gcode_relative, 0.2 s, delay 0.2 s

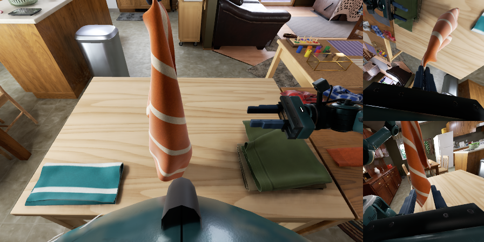R 423 -189 1091, 10 99 -10, 99 -10 0, 38. L 441 46 1355, 46 -26 -85, -1 95 -30, 4. Base. Head 0 48. Camera 108 0 1422, 67 0 -74, 0 -100 0

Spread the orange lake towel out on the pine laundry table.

T1 G91 G1 X1.0 Y4.0 Z0.0 A0.0 B0.0 C0.0 S33.9
T2 G91 G1 X0.0 Y0.0 Z0.0 A0.0 B0.0 C0.0 S0.0
